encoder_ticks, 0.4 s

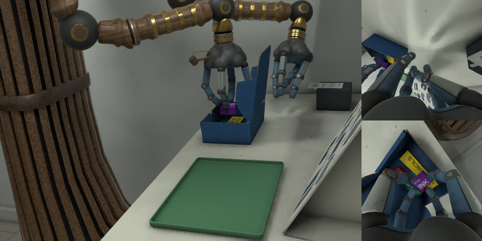R joints -50 11 16 88 -3 -97 -57, 519 78 903, 2 0 -100, -1 100 0, 45, tips 0 -33 178, 33 -1 178, 0 31 178, -34 0 178. L joints 4 28 17 56 16 -99 -131, 678 256 885, -13 -47 -87, 37 79 -48, 0, tips 0 -28 161, 32 -5 189, -1 -36 190, -24 -3 188. Torso joints 623. Base. Camera 836 -1153 1254, -35 89 -30, 94 34 -9
1483,2168,2226,3053,2009,940,1399,45,0,-33,178,33,-1,178,0,31,178,-34,0,178,2088,2366,2243,2689,2235,919,557,0,0,-28,161,32,-5,189,-1,-36,190,-24,-3,188,623,0,0,2048

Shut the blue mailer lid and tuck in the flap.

1477,2170,2221,3198,1960,849,1126,43,0,-33,179,32,0,178,0,31,178,-32,0,179,2089,2367,2243,2687,2234,920,556,0,0,-30,159,32,-5,189,-1,-32,190,-32,-3,189,623,0,0,2048
